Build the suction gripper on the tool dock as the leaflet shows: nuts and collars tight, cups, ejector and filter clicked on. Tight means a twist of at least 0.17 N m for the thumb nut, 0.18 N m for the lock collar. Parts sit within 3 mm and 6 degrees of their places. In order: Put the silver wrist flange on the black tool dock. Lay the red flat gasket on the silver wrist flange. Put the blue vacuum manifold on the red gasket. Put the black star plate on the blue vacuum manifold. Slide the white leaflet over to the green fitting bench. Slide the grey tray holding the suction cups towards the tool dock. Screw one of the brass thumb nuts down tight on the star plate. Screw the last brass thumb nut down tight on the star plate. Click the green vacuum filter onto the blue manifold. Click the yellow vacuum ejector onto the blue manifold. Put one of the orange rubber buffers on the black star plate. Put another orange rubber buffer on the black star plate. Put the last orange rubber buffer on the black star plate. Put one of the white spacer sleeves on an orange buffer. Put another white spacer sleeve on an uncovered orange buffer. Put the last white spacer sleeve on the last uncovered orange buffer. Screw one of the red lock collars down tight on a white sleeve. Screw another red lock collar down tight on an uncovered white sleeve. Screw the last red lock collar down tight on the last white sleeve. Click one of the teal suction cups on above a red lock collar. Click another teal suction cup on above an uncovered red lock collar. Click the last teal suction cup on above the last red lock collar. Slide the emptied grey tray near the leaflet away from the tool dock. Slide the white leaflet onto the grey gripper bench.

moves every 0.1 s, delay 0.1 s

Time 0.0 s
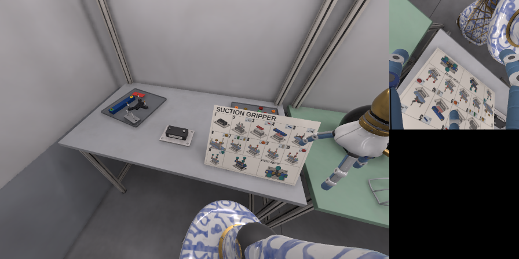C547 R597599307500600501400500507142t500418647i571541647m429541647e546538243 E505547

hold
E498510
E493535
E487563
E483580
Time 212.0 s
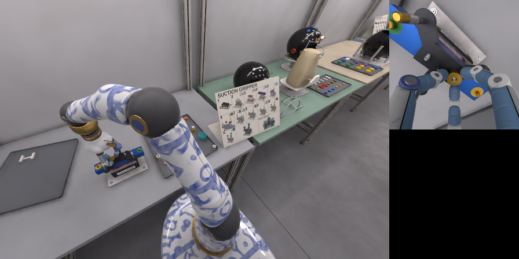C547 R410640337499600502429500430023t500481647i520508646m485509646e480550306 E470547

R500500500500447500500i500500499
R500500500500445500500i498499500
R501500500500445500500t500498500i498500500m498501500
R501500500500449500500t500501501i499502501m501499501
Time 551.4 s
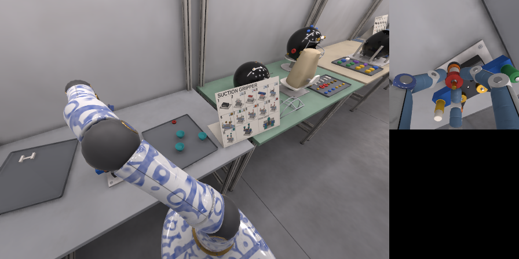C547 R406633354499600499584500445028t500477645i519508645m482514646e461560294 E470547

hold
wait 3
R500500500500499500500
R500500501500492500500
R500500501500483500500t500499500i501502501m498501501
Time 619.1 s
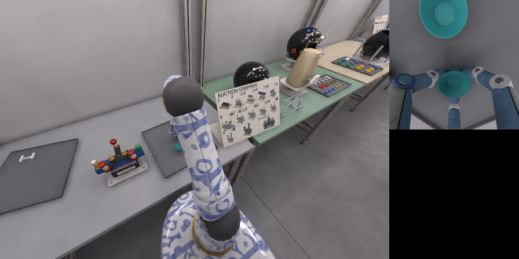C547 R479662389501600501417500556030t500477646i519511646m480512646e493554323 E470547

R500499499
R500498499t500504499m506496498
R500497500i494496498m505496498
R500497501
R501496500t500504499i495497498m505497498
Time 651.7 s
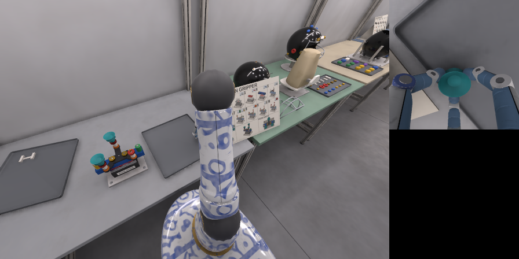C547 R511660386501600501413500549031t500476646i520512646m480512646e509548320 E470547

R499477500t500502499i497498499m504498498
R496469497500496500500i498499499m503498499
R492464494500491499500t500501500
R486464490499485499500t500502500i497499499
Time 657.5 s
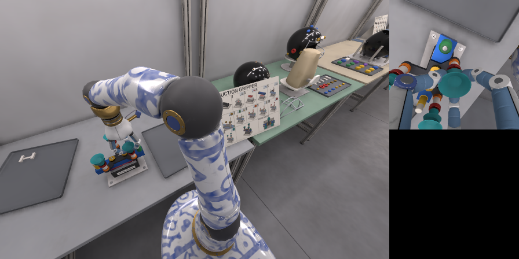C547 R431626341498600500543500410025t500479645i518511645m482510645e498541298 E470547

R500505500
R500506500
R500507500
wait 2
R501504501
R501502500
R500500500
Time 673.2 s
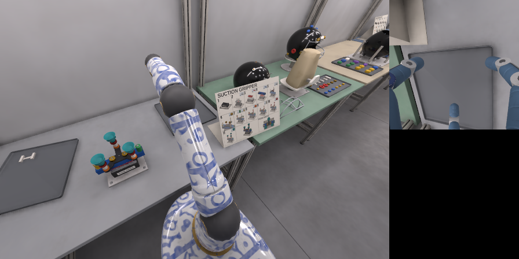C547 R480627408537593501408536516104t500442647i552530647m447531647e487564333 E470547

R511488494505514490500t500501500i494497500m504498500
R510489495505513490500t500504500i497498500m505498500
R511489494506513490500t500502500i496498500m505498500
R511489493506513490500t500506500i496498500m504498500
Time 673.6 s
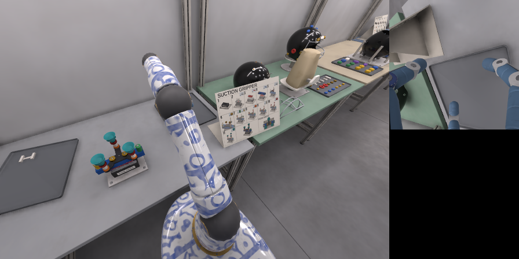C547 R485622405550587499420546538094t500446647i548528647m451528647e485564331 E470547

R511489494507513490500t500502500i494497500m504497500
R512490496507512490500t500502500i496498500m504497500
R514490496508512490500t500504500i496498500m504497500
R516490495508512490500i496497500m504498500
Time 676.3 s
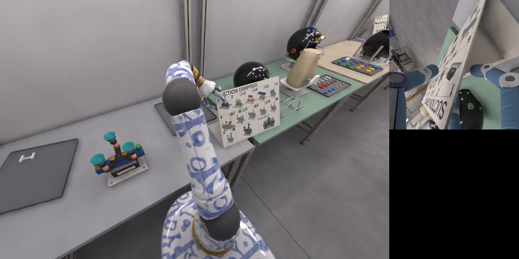C547 R535615402575565494463550578054t500465646i531518646m470518646e491557327 E470547

Rt500504500i497498500m503498500
Rt500504500i497498500m503498500
Rt500504500i497498500m503498500
Rt500504500i497498500m503498500
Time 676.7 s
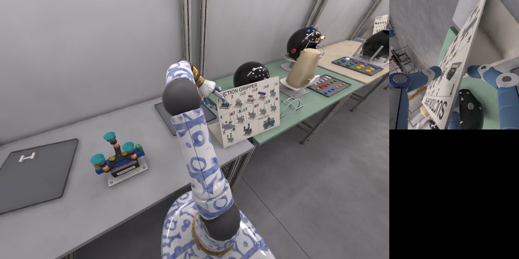C547 R535615402575565494463550578045t500470646i527515646m473515646e491557327 E470547

Rt500504500i497498500m503498500
Rt500504501i497498501m503498501
Rt500504501i497498501m503498501
Rt500504500i496498500m504498500
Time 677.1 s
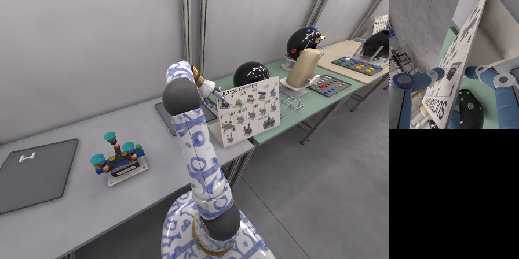C547 R535615402575565494463550578037t500475646i524513646m477513646e491557327 E470547

Rt500506500i495497500m505497500
Rt500506500i495497500m505497500
Rt500505500i495498500m505497500
Rt500506500i495497500m505497500
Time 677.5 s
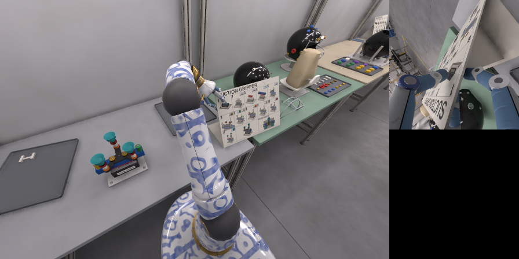C547 R535615402575565494463550578023t500482647i518510647m482510647e491557327 E470547

Rt500506500i495497500m505497500
Rt500505500i495497500m505497500
Rt500500499i495497500m505497500
Ri495497499m505497499
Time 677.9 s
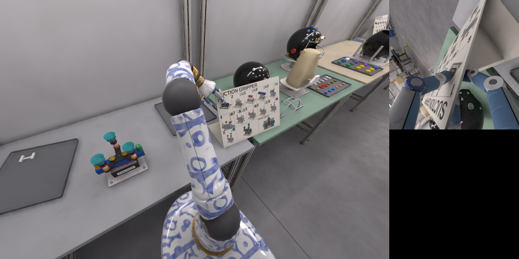C547 R535615402575565494463550578013t500487647i513508647m487507647e491557327 E470547

Ri495497499m505497499
Ri495497500m505497500
Ri496498500m504498500
Ri496498500m504498500
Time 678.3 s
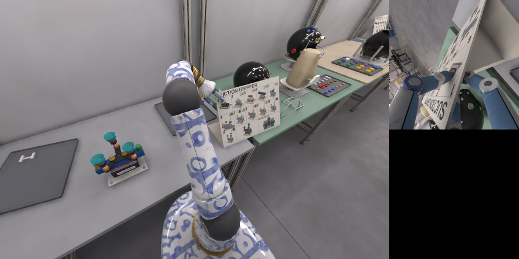C547 R535615402575565494463550578005t500486646i508504647m492504647e491557327 E470547

Rt500504498i494497496m506497496
Rt500512495i485492490m515491490
Rt500518490i478487482m523487482
Rt500518490i477487482m523487481
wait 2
R495499497
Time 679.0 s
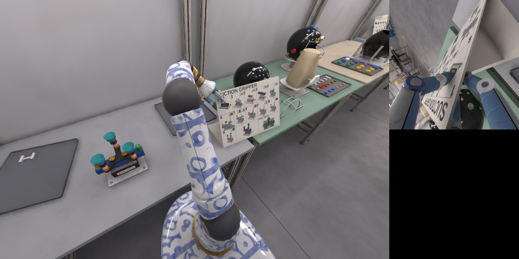C547 R535615402575565494463550578000t500489645i506502646m495502646e491557327 E470547

R490499493
R485499490
R482499489
R480499490
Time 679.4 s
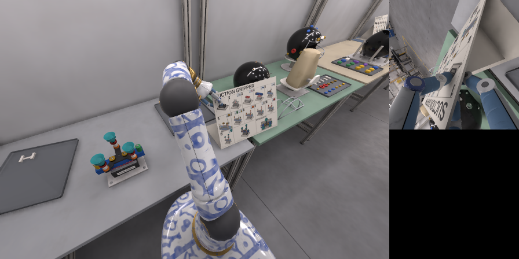C547 R530615399575565494462550578000t500489645i506502646m495502646e490556325 E470547

R480499490
R482499490500500500500
R482500489
R482500489
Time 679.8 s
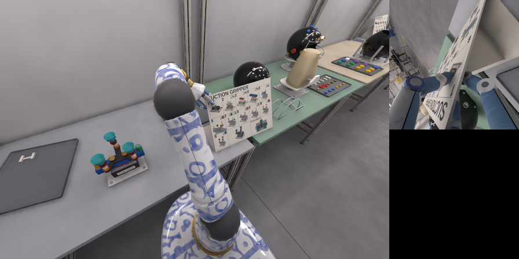C547 R522615395576565495462550578000t500489645i506502646m495502646e488555321 E470547

R481500489
R481500489
R480500489
R481500489500499500500
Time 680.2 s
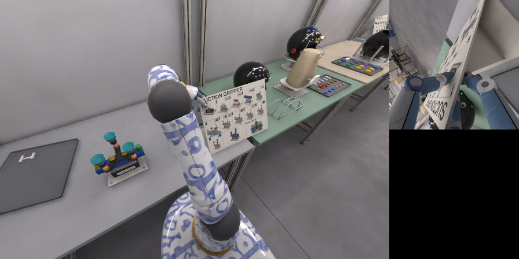C547 R513615390576565495462550578000t500489645i506502646m495502646e486553318 E470547

R481500489
R481499489
R481499490
R480499490
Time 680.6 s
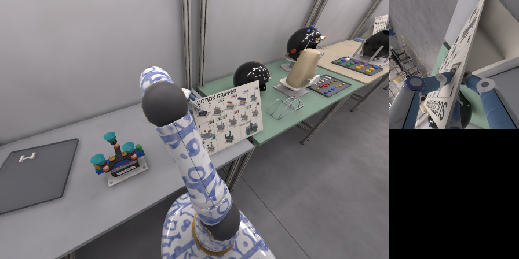C547 R505615385576565496461550578000t500489645i506502646m495502646e484552315 E470547

R480498489499499500500
R480499489
R481500489m522488483
R481501488500500501500
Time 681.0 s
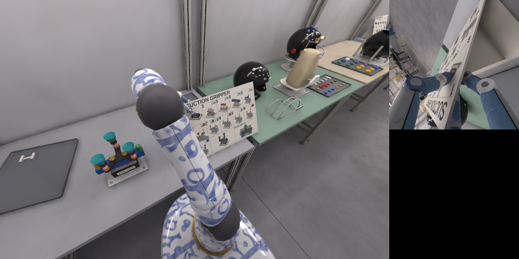C547 R496615381576565496460550577000t500489645i506502646m495502646e481552312 E470547

R481501488500499501500
R482500489
R482500490
R482500490500499500500
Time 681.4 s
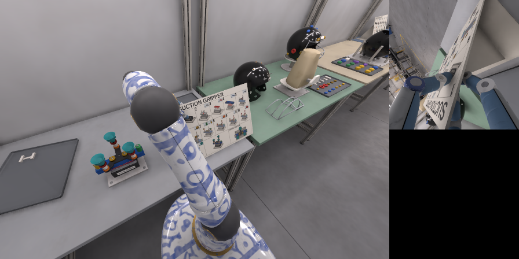C547 R488615376575566497459550576000t500489645i506502646m495502646e479552310 E470547

R481500489
R481499488500499500500
R480499489
R481499489499499500500
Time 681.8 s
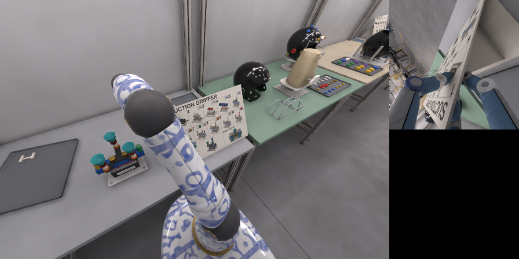C547 R480615371575566499458550576000t500489645i506502646m495502646e477553308 E470547

R480499489
R481500488500499500500
R482500488
R486500491500499500500
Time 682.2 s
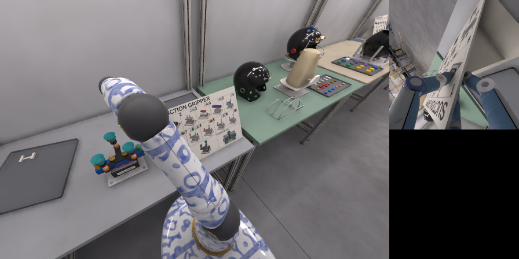C547 R471615366575566500456550575000t500489645i506502646m495502646e474554306 E470547

R491500495
R496499498
hold
hold
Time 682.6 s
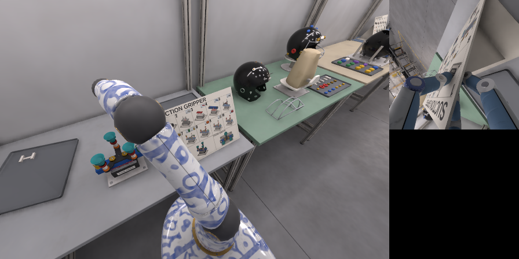C547 R468615364575566500456550575000t500489645i506502646m495502646e473554305 E470547

Rt500513494i482491488m517490488
Rt500504498i494497496m506497496
Rt500499500i501500500m499500500
Ri501500500m499500500
Rt500498500i501500500m499500500
Rt500498499i501501499m498501499
Rt500494499i506503499m494503499
Rt500488500i512507500m486508500
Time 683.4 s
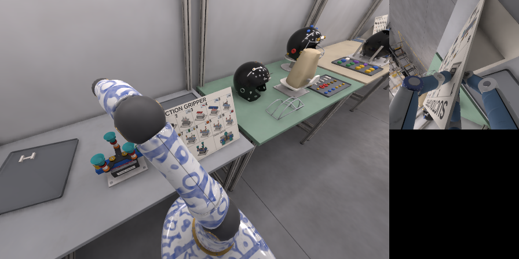C547 R468615364575566500456550575005t500486646i508504646m493504646e473554305 E470547

Rt500484501i516510501m482510501
Rt500482501i518511501m481511501
Rt500481501i518511501m483510501
Rt500488500m488507500
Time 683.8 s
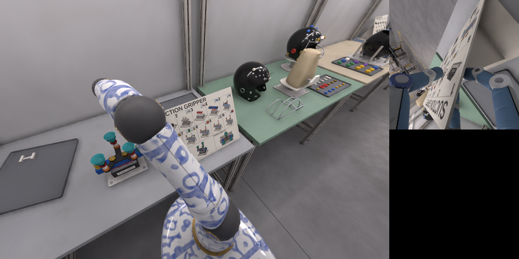C547 R468615364575566500456550575039t500469646i522513647m477513647e472554305 E470547

Rt500495500
Rt500501500
hold
hold
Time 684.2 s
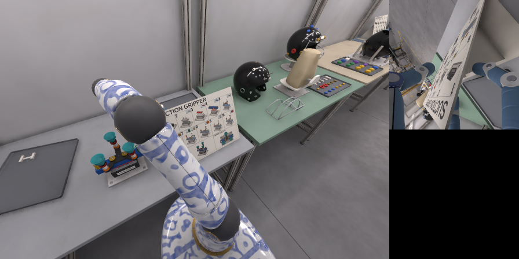C547 R468615364575566500456550575065t500459646i535520647m465520647e472554305 E470547

R490495501
R480490502
R472483501
R470478500
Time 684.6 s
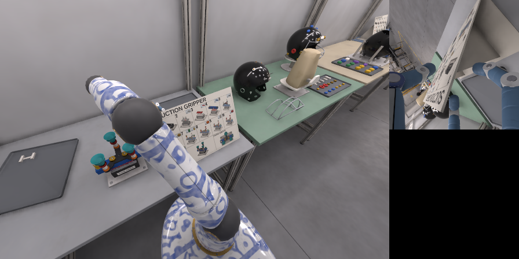C547 R462612365575566500456550575065t500460647i535520647m465520647e470556306 E470547

R479482499e483514500
R490487498e485510493
R496492499498501499500e479514488
R497493500e469522482
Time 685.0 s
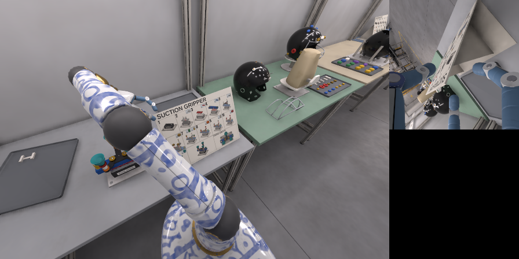C547 R454604364575566500456550574065t500460647i535520647m465520647e464562307 E470547

R493488498501499501500e470523477
R494488496503498501500
R499494498
R501498501
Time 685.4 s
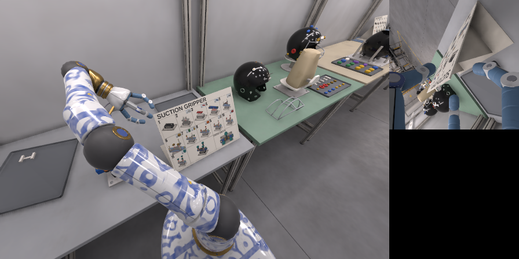C547 R452601363575567501455549574065t500460647i535520647m465520647e453569299 E470547

hold
hold
hold
hold
hold
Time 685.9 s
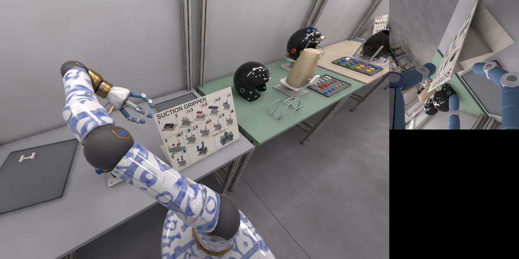C547 R452601363575566501455549574065t500460647i535520647m465520647e453569299 E470547

R501494499501500504500
R502488498502499509500
R505484495502499512500
R506482492503499515500
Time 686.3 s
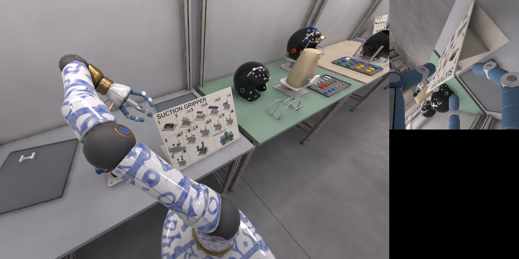C547 R453598363569572503451544575065t500460647i535520647m465520647e456566298 E470547

R507483490503499516500e524472479
R509486488502499516500
R512491487502499516500
R517493486503499515500
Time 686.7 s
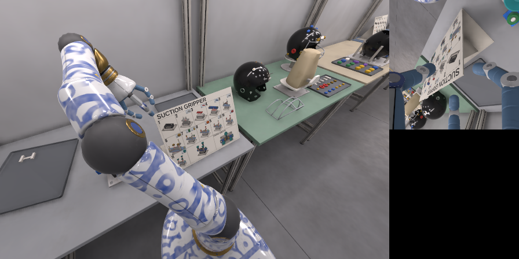C547 R456592358547588507440526576065t500460647i535520647m465520647e471550287 E470547

R522494483502499516500
R525495481501499516500
R528497483500500515500
R529501485498500514500
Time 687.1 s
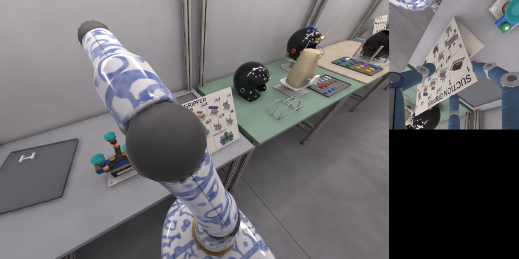C547 R464590351528595511435511575065t500460647i535520647m465520647e491540281 E470547

R533505489497499513500e601499535
R537508493497499512500
R538509494497500511500
R537511496497500509500
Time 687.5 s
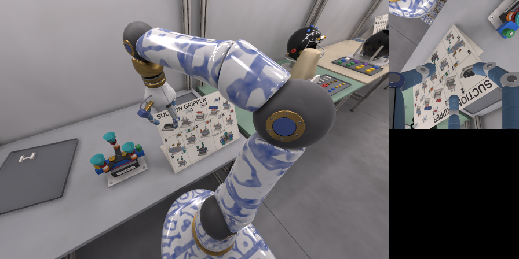C547 R478594346508599508433500574065t500460647i535520647m465520647e533539291 E470547

R531510500497500506500e541515503
R522507501497500504500
R511503501
R504501500
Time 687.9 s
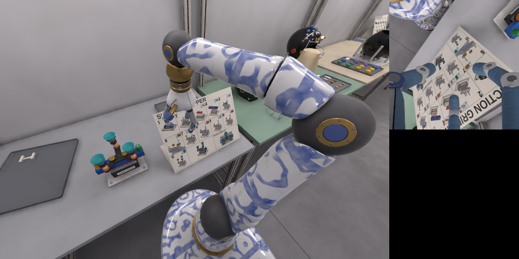C547 R490598346499600504433496574065t500460647i535520647m465520647e553546293 E470547

R500500500
hold
hold
hold
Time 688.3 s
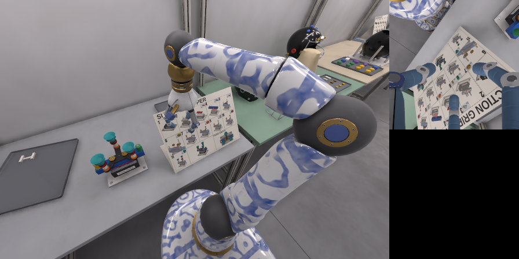C547 R490598346500600504433497574065t500460647i535520647m465520647e553546293 E470547

hold
hold
hold
hold
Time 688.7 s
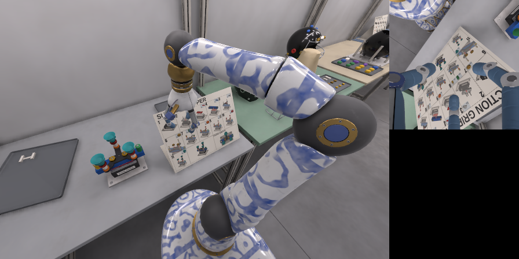C547 R490598346500600504433497574065t500460647i535520647m465520647e553546293 E470547

hold
hold
hold
hold
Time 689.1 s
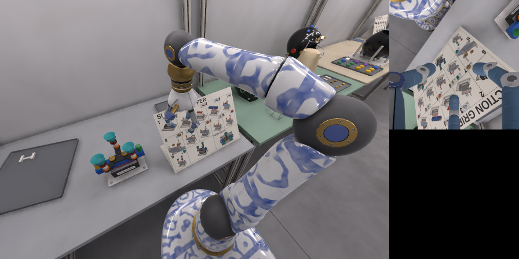C547 R490598346500600504433497574065t500460647i535520647m465520647e553546293 E470547

done
